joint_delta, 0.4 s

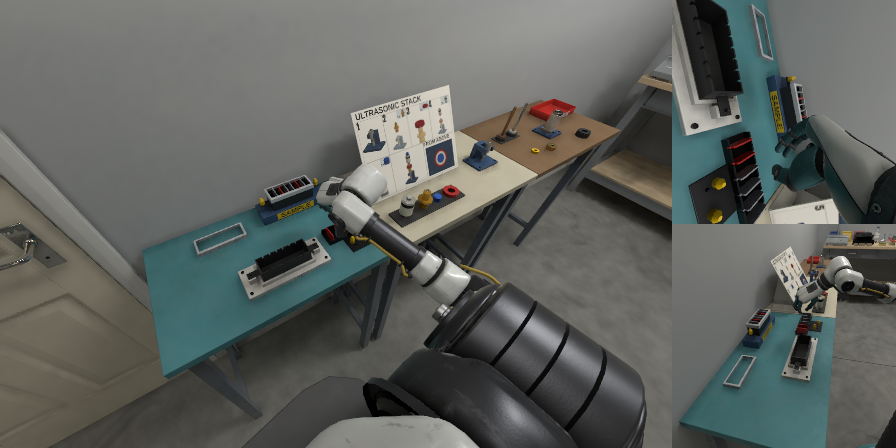R joints 2 40 114 23 -69 -16, 471 -430 109, 17 -44 -88, 92 38 -1, 17, tips 15 30 124, 24 61 125, 7 62 125, -10 40 66, -21 40 59. Torso joints 430. Base. Head -41 47. Camera 52 -58 653, 51 -45 -73, -66 -75 0

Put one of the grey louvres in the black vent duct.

R427669466766675342483t501512496i499493498m500494498r500500498l500500499 B500500500
